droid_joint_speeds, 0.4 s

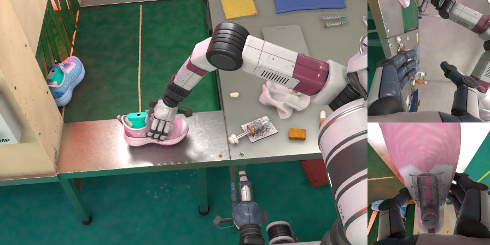R joints 116 15 -22 87 -86 23 -18, 615 -468 79, 48 0 -88, -1 100 0, 63, tips 0 -37 144, 23 47 146, 0 43 146, -23 40 146. L joints 56 32 86 116 28 -7 24, 348 -146 197, 0 -100 0, 0 0 100, 50, tips 0 35 145, 23 -33 147, 0 -33 147, -23 -33 147. Torso joints 252. Camera 483 502 1322, 2 -62 -79, -100 5 -6

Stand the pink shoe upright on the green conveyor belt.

[0.04, 0.02, -0.05, 0.02, -0.02, -0.01, 0.08, 0.62, 0.000, 0.000, 0.000, 0.000, 0.000, 0.000, 0.000, 0.000, 0.000, 0.000, 0.000, 0.000, 0.00, 0.00, 0.00, 0.00, 0.00, 0.00, 0.00, 0.60, 0.000, 0.000, 0.000, 0.000, 0.000, 0.000, 0.000, 0.000, 0.000, 0.000, 0.000, 0.000, 0.000]
